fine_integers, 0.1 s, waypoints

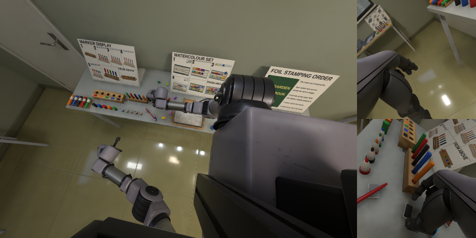R 448 -436 35, 0 0 -100, 92 -39 0, 23, tips 15 20 124, 23 73 126, 5 44 74, -11 40 66, -27 38 59. L 622 -24 60, 0 0 -100, -100 0 0, 96, tips 15 12 123, 26 -105 124, 5 -106 125, -16 -106 122, -40 -102 103. Base. Camera 170 -51 888, 6 -31 -95, -98 -19 0
44785,-43600,3461,-26158,-17376,-40,2282,1495,2039,12439,2278,7261,12565,500,4381,7443,-1129,4008,6649,-2704,3754,5907,62223,-2365,5981,22214,-22214,2,9600,1503,1196,12309,2592,-10541,12444,500,-10618,12530,-1612,-10633,12168,-3972,-10202,10319,0,0,0

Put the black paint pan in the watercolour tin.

44769,-43578,2470,-26193,-17379,-56,2423,1437,1925,12439,2259,7260,12564,500,4381,7480,-1113,3976,6591,-2702,3755,5899,62273,-2359,6046,22213,-22212,-6,9600,1500,1194,12310,2592,-10540,12445,500,-10616,12531,-1611,-10633,12168,-3972,-10201,10319,-21,-25,-2
